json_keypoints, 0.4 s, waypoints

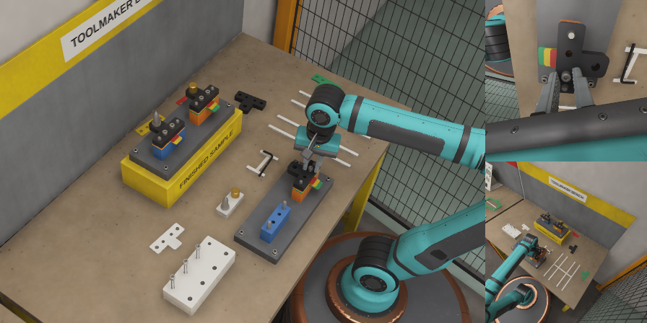R 326 8 109, 1 -1 -100, 98 19 0, 20. Camera 147 1043 1292, 22 -62 -76, -91 -41 7
{"arm": {"points": [324.9, 8.5, 229.3, 305.9, 4.1, 109.2, 345.1, 11.6, 109.4]}}

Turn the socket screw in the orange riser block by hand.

{"arm": {"points": [325.4, 7.8, 229.0, 311.5, -6.0, 109.0, 340.6, 21.1, 109.1]}}
